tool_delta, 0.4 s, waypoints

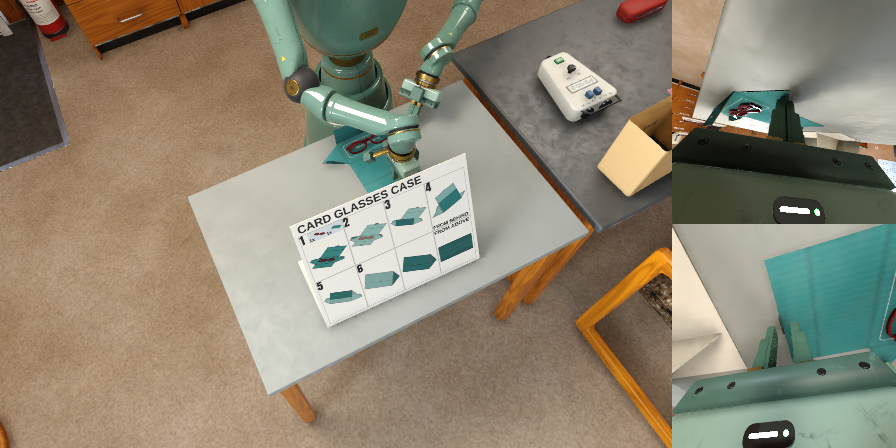R 102 1165 759, 0 100 0, -45 0 89, 20. L 141 1184 957, -37 73 -57, 84 0 -55, 0. Base. Camera 1201, -5 88 47, 100 6 0

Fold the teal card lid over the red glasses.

R501496512500500499500 L505500505500502500499 B500500500
